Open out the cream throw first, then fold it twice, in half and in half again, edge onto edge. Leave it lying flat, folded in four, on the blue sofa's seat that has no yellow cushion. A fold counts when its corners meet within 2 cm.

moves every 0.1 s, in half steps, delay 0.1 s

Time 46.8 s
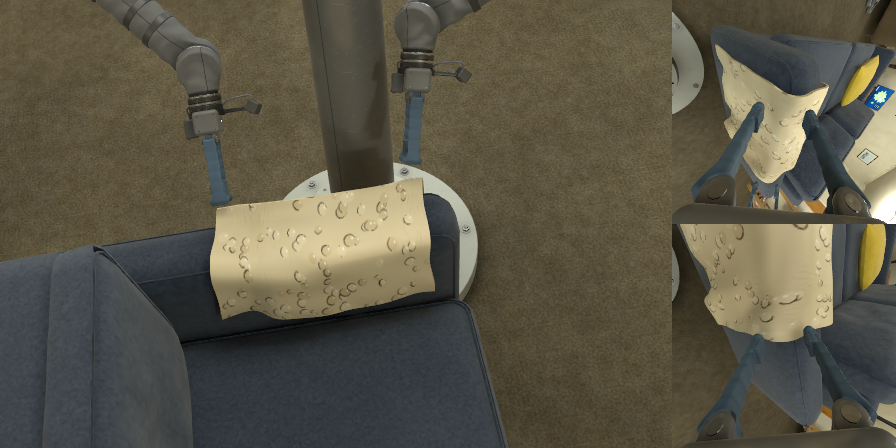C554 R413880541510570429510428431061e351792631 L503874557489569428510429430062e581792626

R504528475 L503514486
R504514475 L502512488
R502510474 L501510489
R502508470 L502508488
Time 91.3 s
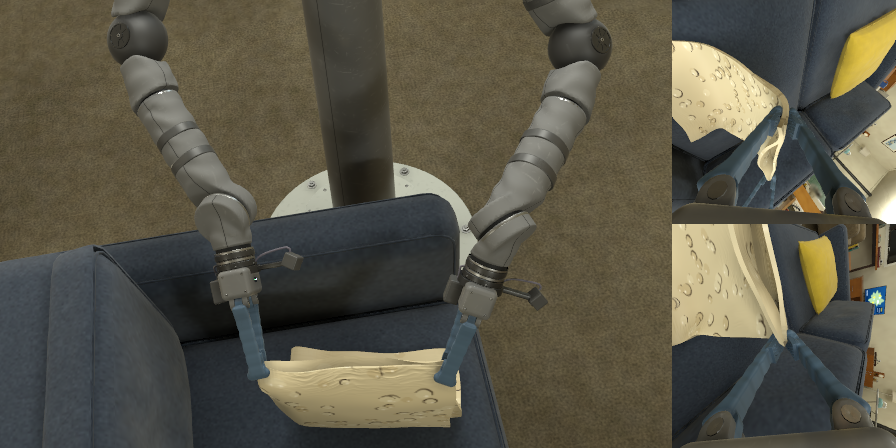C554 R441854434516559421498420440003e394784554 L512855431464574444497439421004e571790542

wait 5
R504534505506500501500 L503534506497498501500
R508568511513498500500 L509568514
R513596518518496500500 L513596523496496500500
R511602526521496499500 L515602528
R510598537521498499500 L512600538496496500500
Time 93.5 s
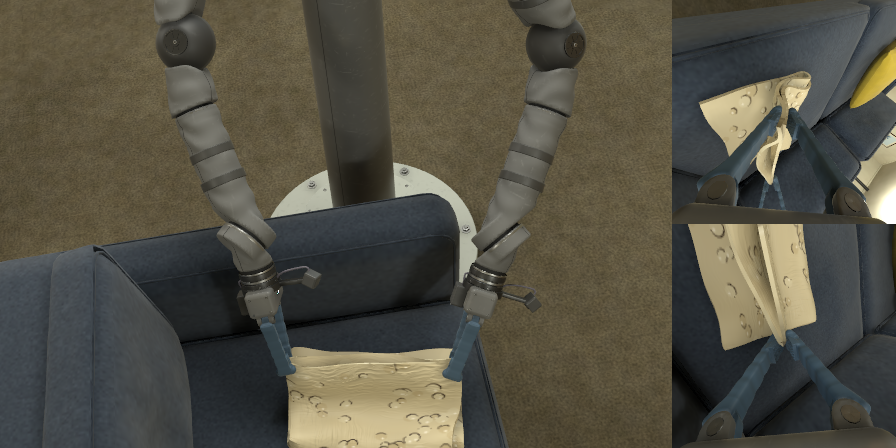C554 R445897461518583447498446416003e412789556 L516901458464569437499433426004e565803558

R502544553512500499500 L502550553496502503500
R502544553512500499500 L500548552496502503500
R501542550512500499500 L501546550495502502500
R501530537 L501534537
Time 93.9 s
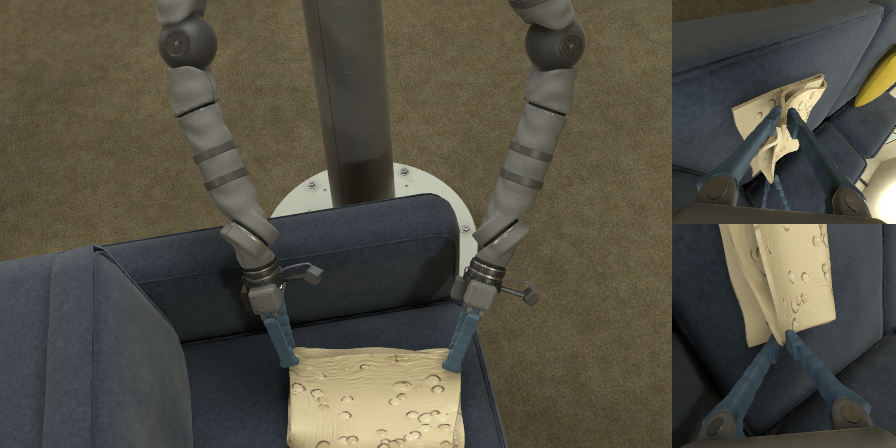C554 R445904470518586452498451413003e413792559 L516909466463568437499431427004e565803559

hold
hold
L503502504503500499500
hold
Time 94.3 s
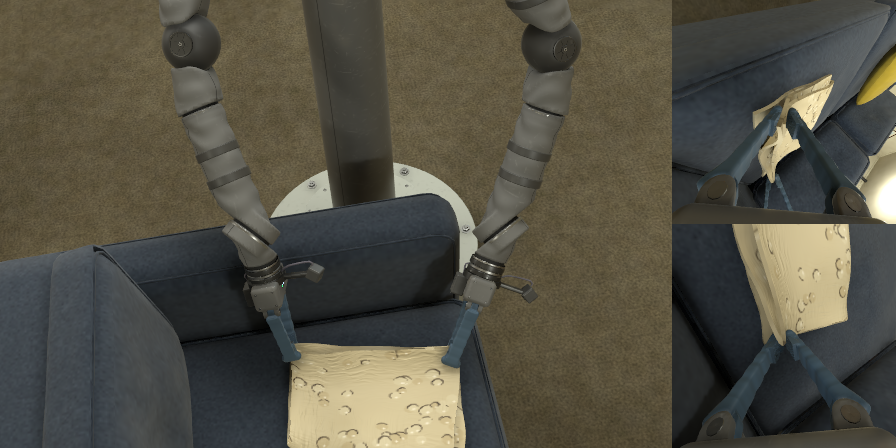C554 R445908474519587455498455411003e414793560 L516913471462566435499430429005e563804559

L502500501
hold
hold
hold
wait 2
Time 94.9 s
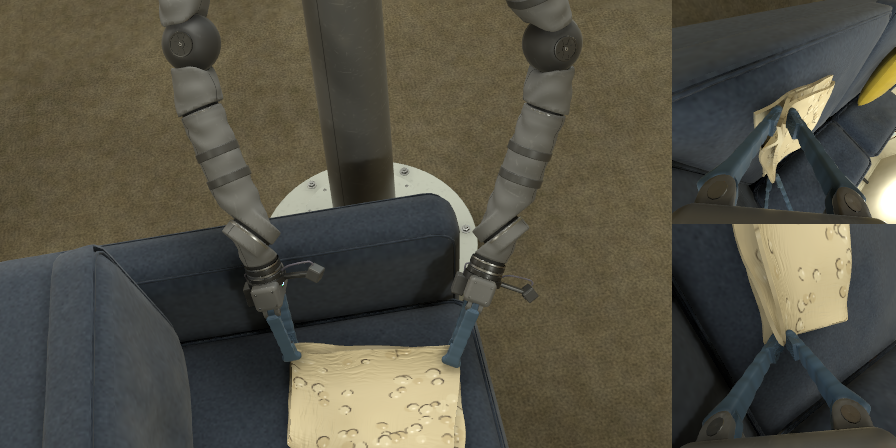C554 R445908474519587455498455411003e414793560 L516913471462567436499431428005e564804559

hold
hold
hold
hold
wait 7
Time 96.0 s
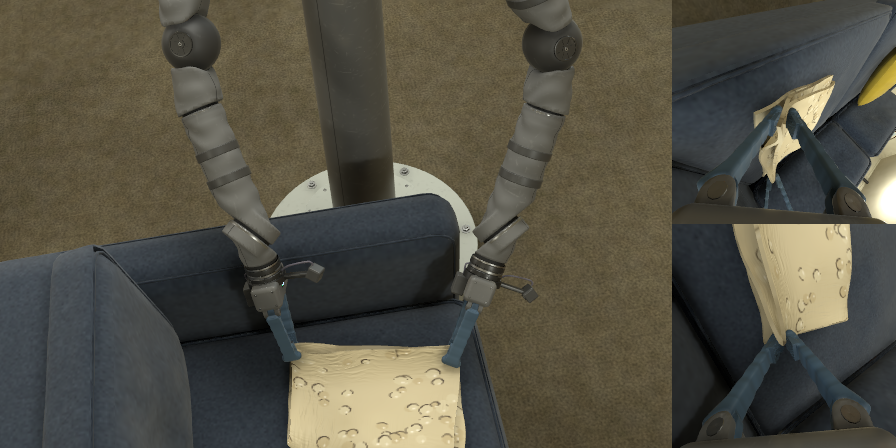C554 R445908474519587455498455411003e414793560 L516913471462567436499431428005e564804559

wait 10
R496500503502500501500 L502508501
R495502506 L504514502
R492504507 L504520502
R491506509503500499500 L504520500
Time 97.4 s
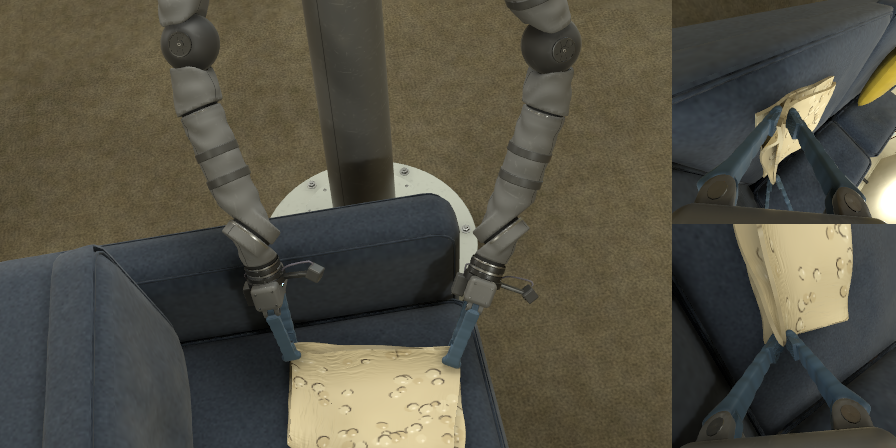C554 R445908475518588456499455411003e413793560 L516914471462567436499430428005e563804559

L506516501
hold
hold
R492504503
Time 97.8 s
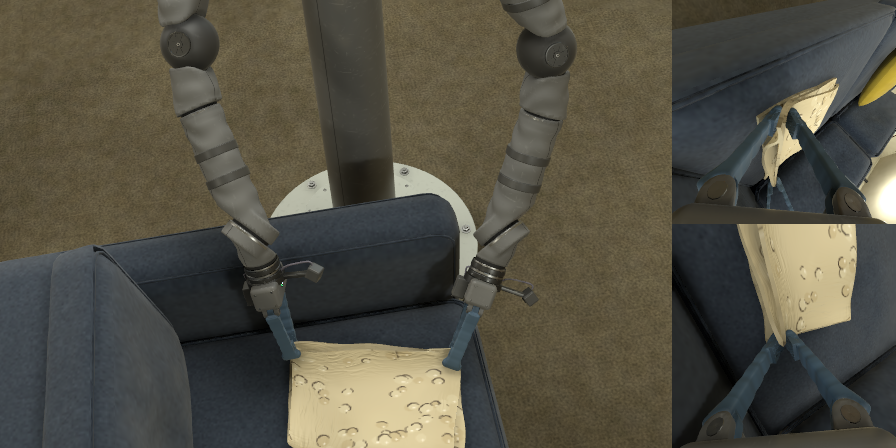C554 R445908475519589458499457410003e413793560 L516916471462566436499430429005e561804556

hold
hold
hold
hold
L500504500
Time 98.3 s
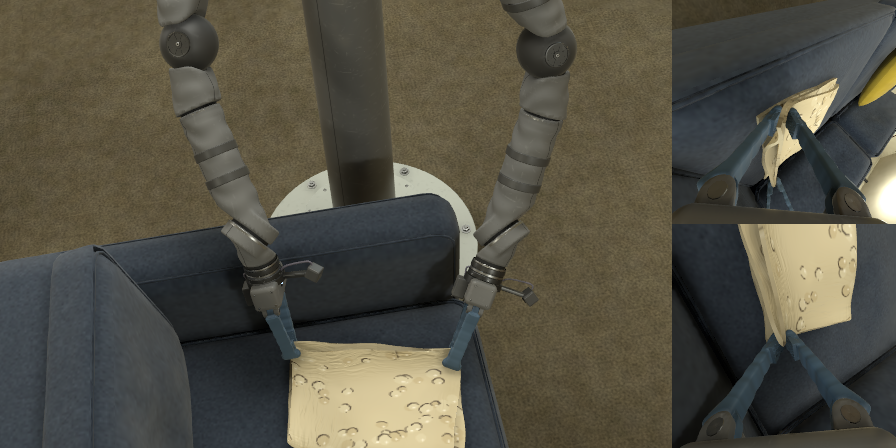C554 R445908476519589458499457410003e413793560 L516916471462566436499430429005e561804556

L498504499
L495504497
L491504495
L488504496
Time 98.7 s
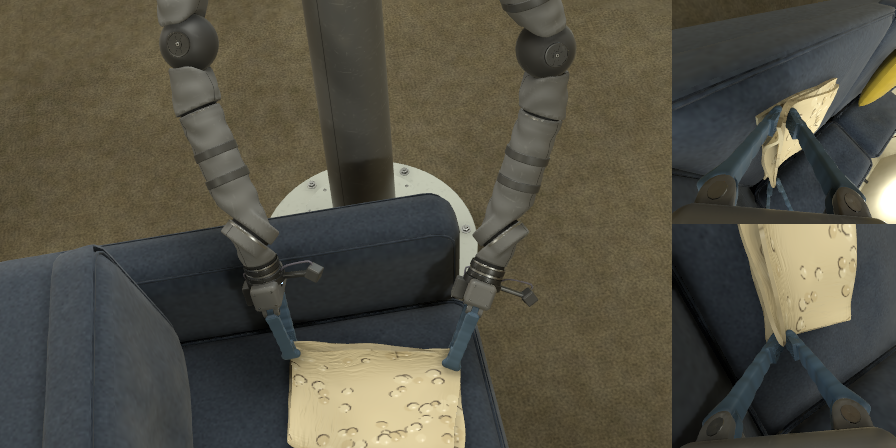C554 R445908476518589458499457410003e413793560 L516916471462566436499430428005e561804556

L487502495
L486502497
L484502496
L486502497
